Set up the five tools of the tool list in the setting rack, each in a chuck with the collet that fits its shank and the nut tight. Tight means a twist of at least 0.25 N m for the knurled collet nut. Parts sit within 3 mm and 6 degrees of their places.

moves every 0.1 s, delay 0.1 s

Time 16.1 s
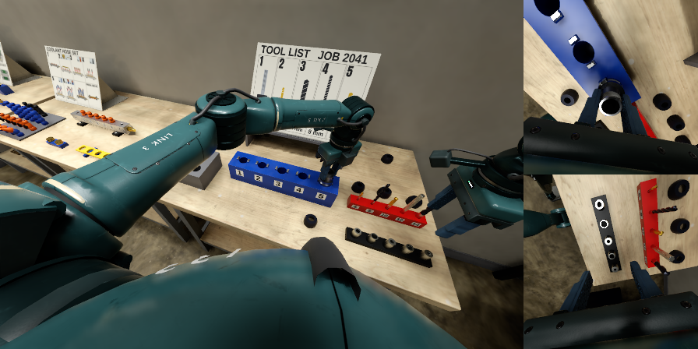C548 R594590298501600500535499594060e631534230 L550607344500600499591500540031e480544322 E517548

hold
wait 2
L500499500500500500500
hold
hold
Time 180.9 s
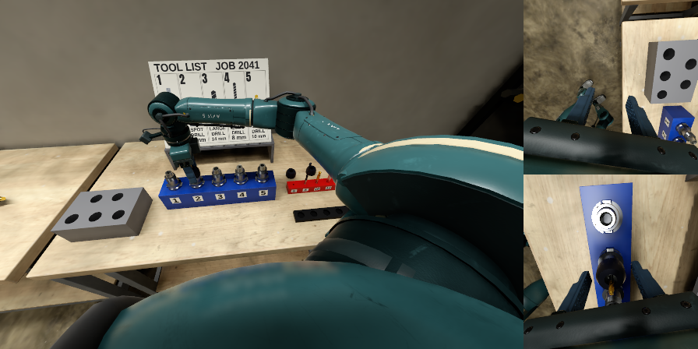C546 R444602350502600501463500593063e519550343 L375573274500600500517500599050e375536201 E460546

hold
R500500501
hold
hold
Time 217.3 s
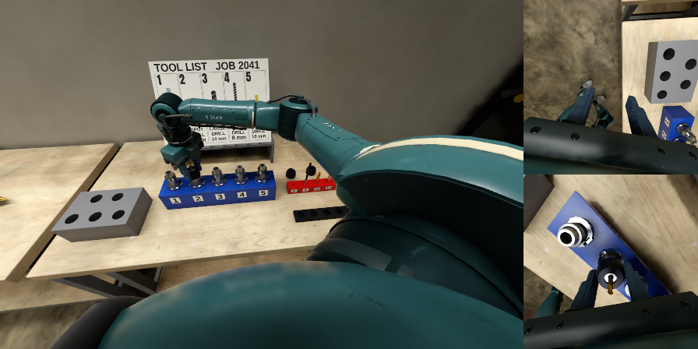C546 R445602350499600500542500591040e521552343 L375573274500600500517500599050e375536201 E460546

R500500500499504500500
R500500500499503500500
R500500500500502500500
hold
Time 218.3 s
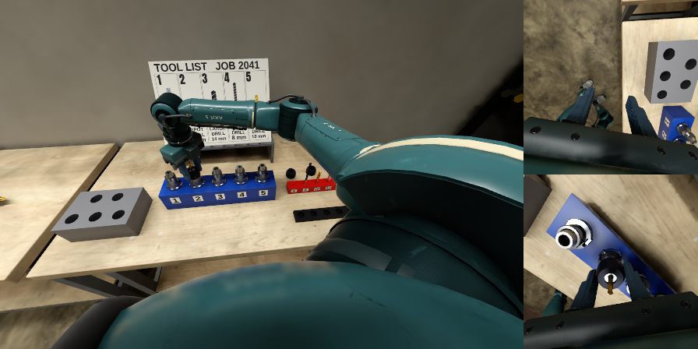C546 R446602350499600500547500588040e521552343 L375574274500600500517500599050e375536201 E460546

R500501500500504500500
hold
hold
hold
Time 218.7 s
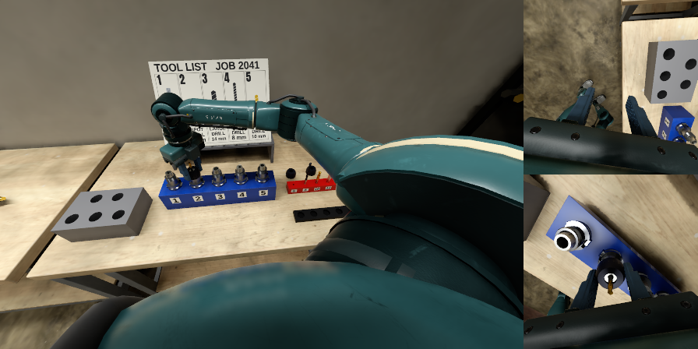C546 R446602350499600500550500586040e521552343 L375574274500600500517500599050e375536201 E460546

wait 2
R501501501500502500500
R500501501500503500500
R500500501500504500500
R500500501500504500500
hold
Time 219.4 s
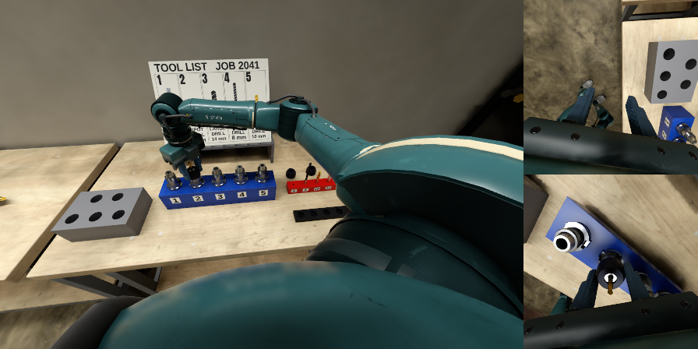C546 R446602350499600500554500584040e521552343 L375574274500600500517500599050e375536201 E460546

hold
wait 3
R500500501500502500500
R500500501500504500500
R500500501500504500500
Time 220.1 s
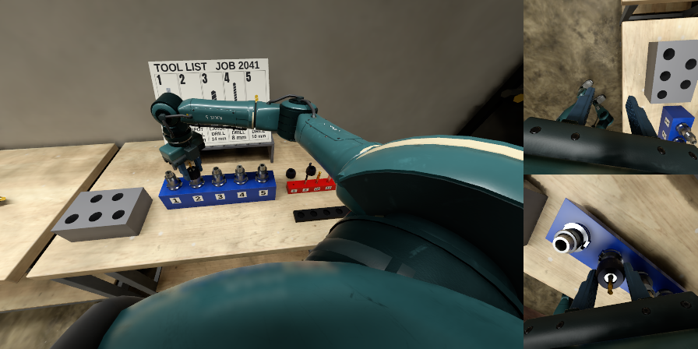C546 R446602350499600500555500583040e521552343 L375573274500600500517500599050e375536201 E460546

R500500501500504500500
hold
hold
hold
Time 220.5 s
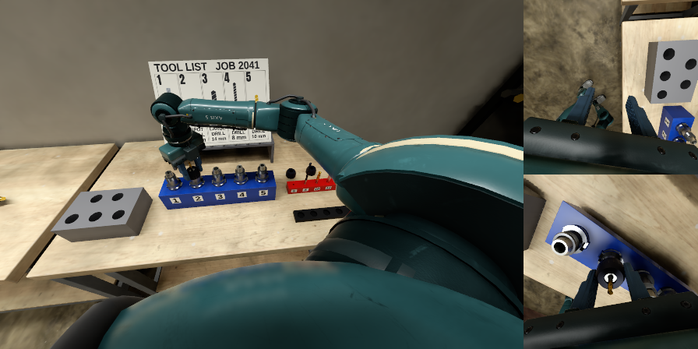C546 R446602350499600500559500581040e521552343 L375573274500600500517500599050e375536201 E460546

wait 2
R500500500500502500500
R500500500500503500500
R500500500500504500500
R500500501499504500500
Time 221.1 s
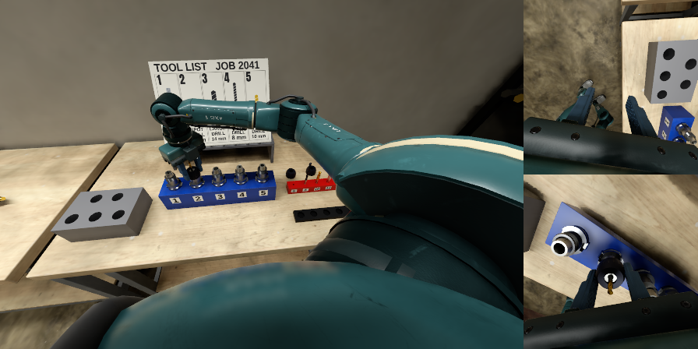C546 R446602350499600500562500579040e521552343 L375573274500600500517500599050e375536201 E460546

hold
hold
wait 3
R500500500500502500500
R500500500500503500500
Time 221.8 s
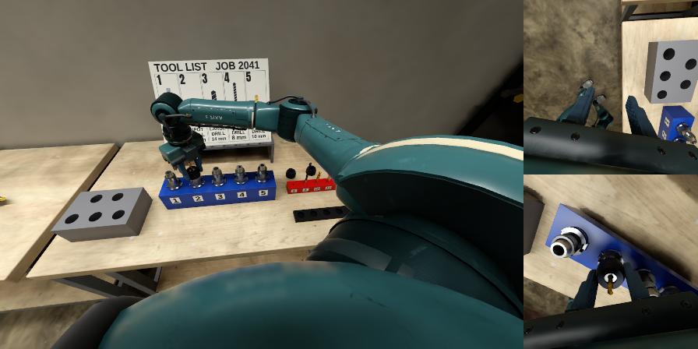C546 R446602350500600500563500577040e520552343 L375573274500600500517500599050e375536201 E460546

R500500500500504500500
R500500500500504500500
hold
hold
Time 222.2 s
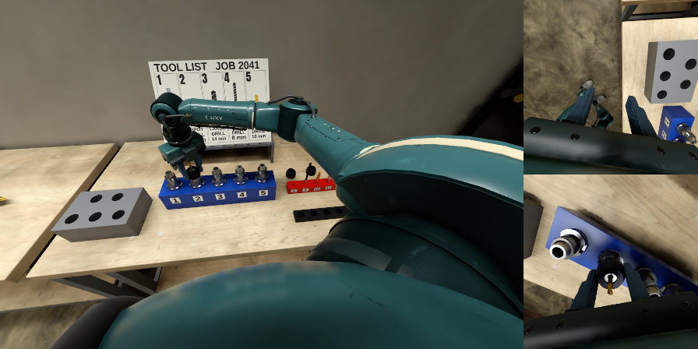C546 R446602350500600500566500575040e520552343 L375573274500600500517500599050e375536201 E460546

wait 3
R500500500500502500500
R500500500500504500500
R500500500500504500500
R500500500499504500500
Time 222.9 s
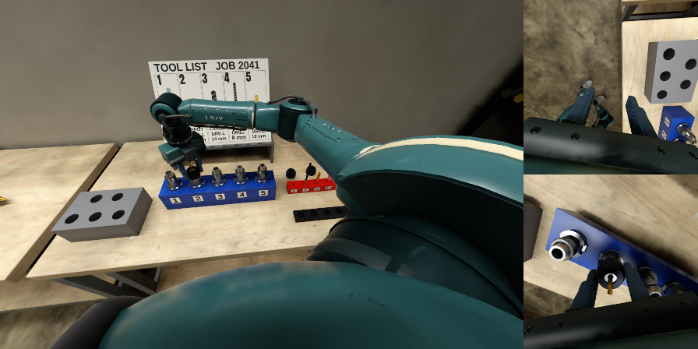C546 R446602349500600500569500573040e520552343 L375573274500600500517500599050e375536201 E460546

hold
hold
hold
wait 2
R500500500500507500500
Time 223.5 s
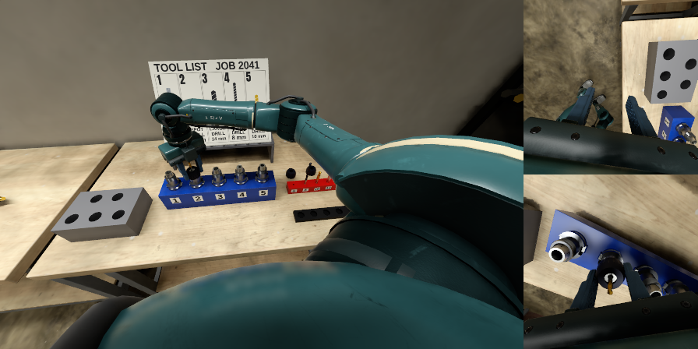C546 R446602350500600500570500571040e520552343 L375573274500600500517500599050e375536201 E460546

R500500500500513500500
R500500500499515500500
R500500500499515500500
R500500500499515500500
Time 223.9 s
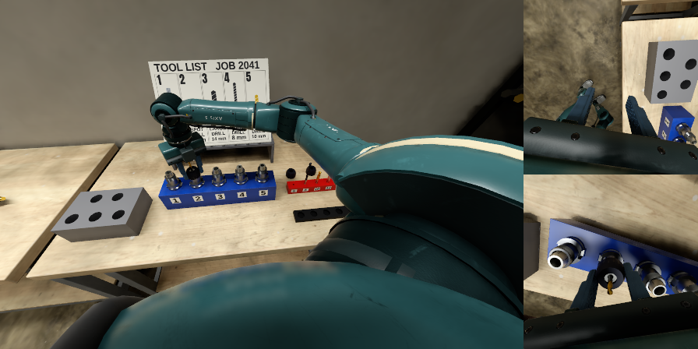C546 R446602349500600500583500556040e520553343 L375573274500600500517500599050e375536201 E460546

R500500500499516500500
R500500500499516500500
R501500500499516500500
R501500500499516501500
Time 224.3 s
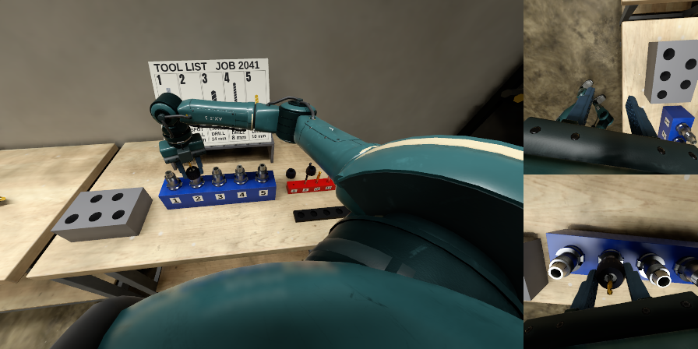C546 R446602349500600500593500537040e520553343 L375574274500600500517500599050e375536201 E460546

R501500500499515501500
R501500500499509500500
hold
hold
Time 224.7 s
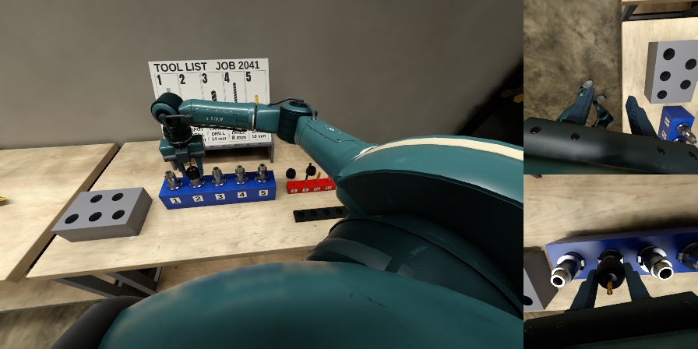C546 R446602349499600500597501525040e521553343 L375574274500600500517500599050e375536201 E460546

R500500500500502500500
hold
hold
hold
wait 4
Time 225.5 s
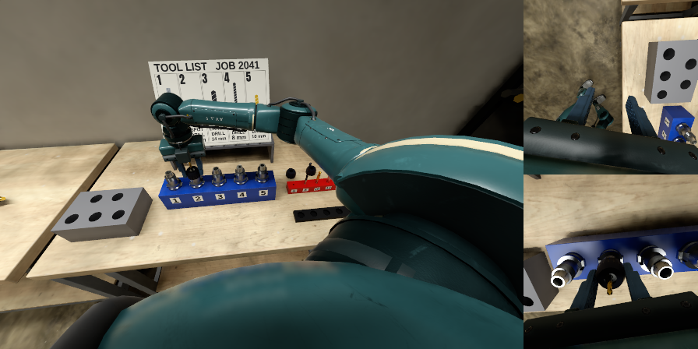C546 R446602349499600500597501524040e521553343 L375573274500600500517500599050e375536201 E460546

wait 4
R500500500499504500500
R500500500499507500500
R500500500500509500500
R500500500500498500500
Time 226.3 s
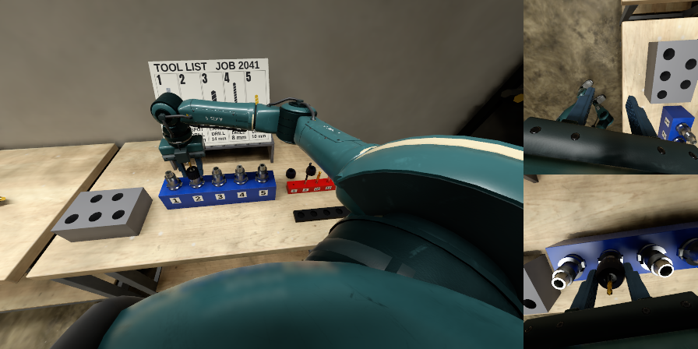C546 R446602349499600500599501517040e520554343 L375573274500600500517500599050e375536201 E460546

hold
hold
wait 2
R500500500500501500500
R500500500500502500500
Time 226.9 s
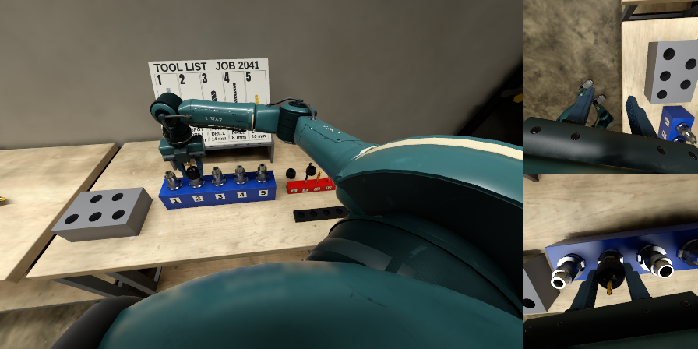C546 R446602349499600500598501521040e520553343 L375573274500600500517500599050e375536201 E460546

R500500500500503500500
R500500500499503500500
R500500500499504500500
R500500500500504501500
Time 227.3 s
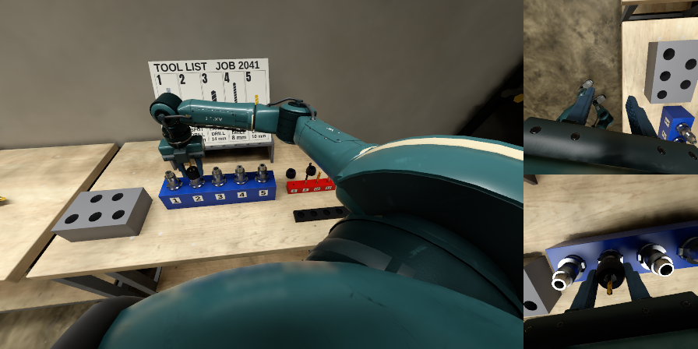C546 R446602349500600500598500517040e520554343 L375573274500600500517500599050e375536201 E460546

R500500500500504501500
R500500500499505500500
R500500500499504500500
hold
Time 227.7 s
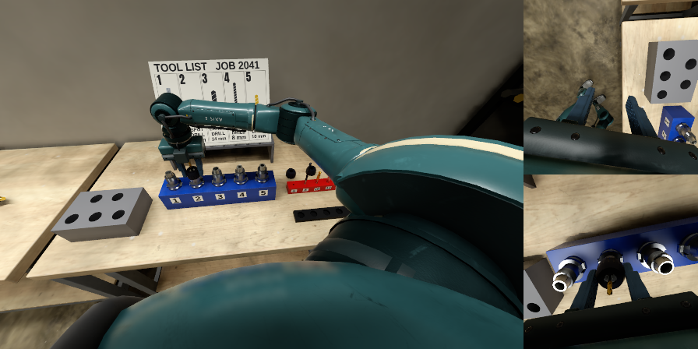C546 R446602349500600500599500513040e520554343 L375573274500600500517500599050e375536201 E460546

R500500500500503500500
hold
R500500501499503500500
hold
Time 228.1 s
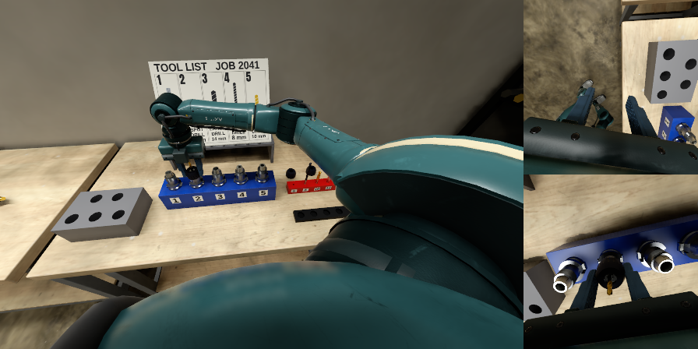C546 R446602349500600500599500512040e520554343 L375573274500600500517500599050e375536201 E460546

R500500501500503501500
hold
hold
R500500501500503500500
